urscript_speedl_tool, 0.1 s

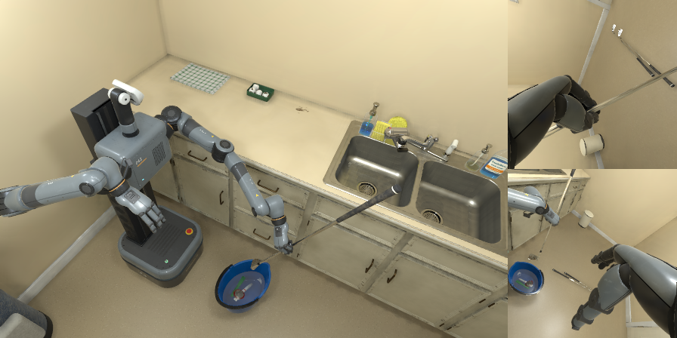R -327 941 606, 3 100 2, 87 -2 -50, 96, tips 17 -13 122, 29 106 123, 6 107 125, -18 107 121. L 213 1259 655, 61 79 -11, 26 -7 96, 0, tips 17 -44 121, 24 -54 125, 6 -46 121, -14 -43 56. Camera 2076, 3 75 66, 100 -5 0

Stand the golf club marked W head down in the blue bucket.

speedl(in_tool([0.008, 0.001, 0.016, 0.00, 0.00, 0.00]), a=5) # right
rq_move(0) # right
set_thumb([0.000, 0.000, 0.000]) # right
set_index([0.000, 0.000, 0.000]) # right
set_middle([0.000, 0.000, 0.000]) # right
set_ring([0.000, 0.000, 0.000]) # right
speedl(in_tool([0.012, -0.003, 0.017, 0.00, 0.00, 0.00]), a=5) # left
rq_move(255) # left
set_thumb([0.000, 0.000, 0.000]) # left
set_index([-0.009, 0.010, -0.003]) # left
set_middle([0.000, 0.000, 0.000]) # left
set_ring([0.000, 0.000, 0.000]) # left
